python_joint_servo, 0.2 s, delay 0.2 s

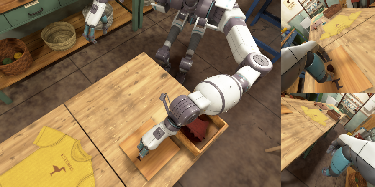R joints 151 72 -78 123 -103 94 -119, 681 -340 162, 0 0 -100, 98 -22 0, 60, tips 21 18 153, 30 98 155, 6 98 154. L joints 139 30 -86 64 83 -62 14, 1047 141 55, 2 0 -100, -93 37 -2, 51, tips 22 -22 153, 30 -94 154, 6 -94 154. Torso joints 155. Camera 1263 168 855, -46 -19 -87, -45 89 4
right.servo_j([2.631, 1.251, -1.370, 2.144, -1.790, 1.639, -2.082])
right.gripper.move(0.060)
right.move_thumb(0.021, 0.018, 0.153)
right.move_index(0.030, 0.098, 0.155)
right.move_middle(0.006, 0.098, 0.154)
left.servo_j([2.427, 0.524, -1.498, 1.115, 1.448, -1.079, 0.241])
left.gripper.move(0.051)
left.move_thumb(0.022, -0.022, 0.153)
left.move_index(0.030, -0.094, 0.154)
left.move_middle(0.006, -0.094, 0.154)
torso.move(0.155)

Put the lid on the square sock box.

right.gripper.move(0.061)
right.move_thumb(0.021, 0.017, 0.153)
left.servo_j([2.403, 0.528, -1.496, 1.124, 1.436, -1.063, 0.246])
